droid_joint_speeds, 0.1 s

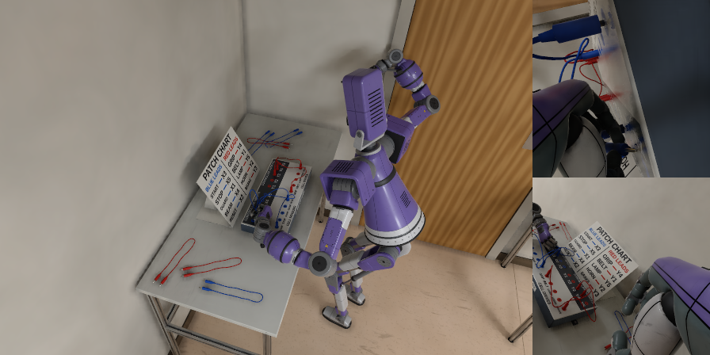R joints 116 106 -49 106 140 -90 -34, 291 -377 419, 16 21 -96, 58 77 27, 10, tips 17 29 106, 18 65 108, 6 43 74, -10 40 66. L joints 0 51 15 108 119 -50 -150, 442 300 68, 89 -20 -40, 22 97 1, 0, tips 10 -36 105, 19 -55 109, 7 -45 63, -10 -43 56. Torso joints 443. Base. Camera -306 1232 1466, 42 -57 -70, -81 -59 -1

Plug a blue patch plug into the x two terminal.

[0.00, 0.01, 0.00, -0.01, 0.01, -0.01, -0.01, 0.89, 0.000, 0.000, 0.000, 0.000, 0.000, 0.000, 0.000, 0.000, 0.000, 0.000, 0.000, 0.000, -0.10, 0.15, 0.18, 0.21, 0.03, 0.06, 0.24, 1.00, 0.000, 0.000, 0.000, 0.000, 0.000, 0.000, 0.000, 0.000, 0.000, 0.000, 0.000, 0.000, -0.001, 0.000, 0.000, 0.00]
